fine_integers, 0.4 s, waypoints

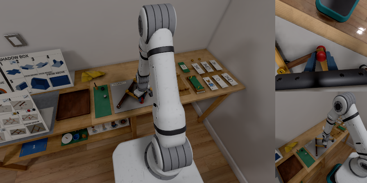R 470 -16 59, 0 0 -100, -51 86 0, 26. Base. Head -14 53. Camera -4 132 803, 58 -14 -80, -24 -97 0
46994,-1601,5886,8320,-30284,-3,2619,0,0,0,-2433,9252

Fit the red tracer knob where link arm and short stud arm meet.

47023,-1594,5887,8309,-30285,-3,4118,-5,0,0,-2425,9251
